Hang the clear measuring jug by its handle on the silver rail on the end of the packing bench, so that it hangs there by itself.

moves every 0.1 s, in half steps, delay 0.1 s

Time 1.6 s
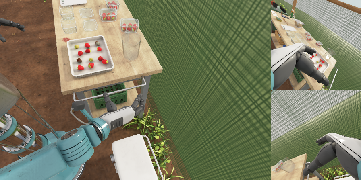C555 R495616324498537593600506499096t515488623i521606624m504606625e407597246 L370616403590536477481484403096t515512623i521394624m504394625e255599363

hold
R500504500 L500498500
R500512500e500510500 Le499510504
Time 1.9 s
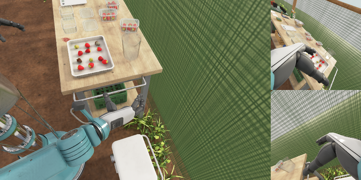C555 R495616324498537593600506499096t515488623i521606624m504606625e407597246 L370616403590536477481484403096t515512623i521394624m504394625e255599363

R500522500e500522500 Le498520508
R500528500e500530500 Le497528510
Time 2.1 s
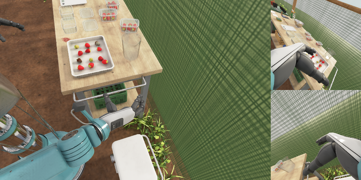C555 R495619324498537593600506499096t515488623i521606624m504606625e407599246 L370616403590536477481484403096t515512623i521394624m504394625e255601363

R500530500e500530500 Le499528510
R500530500e500528500 L500500500e499528510
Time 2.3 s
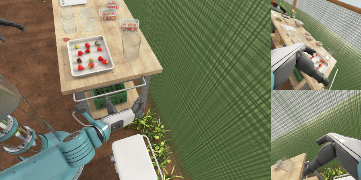C555 R495621324498537593600506499096t515488623i521606624m504606625e407602246 L370616403590537477481484403096t515512623i521394624m504394625e255604364

R500524500e500524500 Le500522508
R500514500e499514502
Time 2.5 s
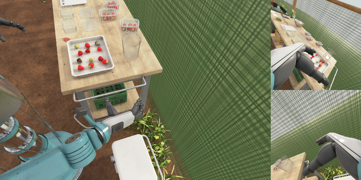C555 R495624324498537593600506499096t515488623i521606624m504606625e407605246 L370616403590537477481484403096t515512623i521394624m504394625e255607365

hold
hold
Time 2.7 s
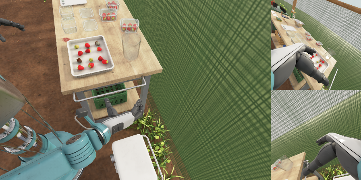C555 R495625324498537593600506499096t515488623i521606624m504606625e407606246 L370616403590536477481485403096t515512623i521394624m504394625e255607366

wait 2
R500504500 L500504500
R500512500e500512500 L500514500e506522487
